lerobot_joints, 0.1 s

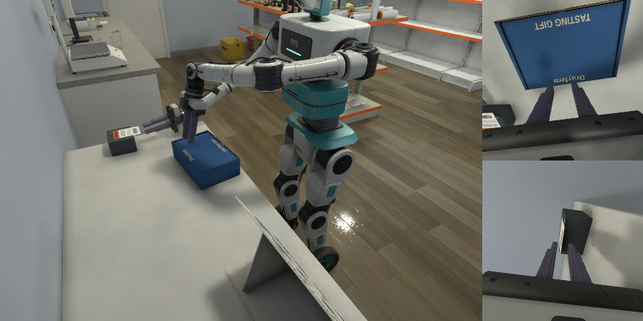R joints 27 35 -42 58 45 19 -86, 702 -330 855, 98 19 -8, -8 1 -100, 24. L joints 88 -4 -99 60 78 -78 76, 571 -45 929, 25 5 -97, -17 99 0, 40. Torso joints 409. Base. Camera 761 954 1522, -31 -75 -58, -92 39 -1
{"right_j1.pos": 26.6, "right_j2.pos": 35.4, "right_j3.pos": -41.9, "right_j4.pos": 58.1, "right_j5.pos": 45.2, "right_j6.pos": 18.9, "right_j7.pos": -85.9, "right_grip.pos": 19, "left_j1.pos": 88.4, "left_j2.pos": -3.8, "left_j3.pos": -98.6, "left_j4.pos": 60.4, "left_j5.pos": 78.2, "left_j6.pos": -78.1, "left_j7.pos": 76.3, "left_grip.pos": 31, "t1.pos": 408.5, "forward.pos": 0.0, "left.pos": 0.0, "turn_left.pos": 0.0}

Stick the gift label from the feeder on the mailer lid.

{"right_j1.pos": 28.3, "right_j2.pos": 34.8, "right_j3.pos": -43.3, "right_j4.pos": 55.9, "right_j5.pos": 44.6, "right_j6.pos": 19.5, "right_j7.pos": -84.6, "right_grip.pos": 19, "left_j1.pos": 88.4, "left_j2.pos": -3.8, "left_j3.pos": -98.6, "left_j4.pos": 60.4, "left_j5.pos": 78.2, "left_j6.pos": -78.1, "left_j7.pos": 76.2, "left_grip.pos": 32, "t1.pos": 408.5, "forward.pos": 0.0, "left.pos": 0.0, "turn_left.pos": 0.0}
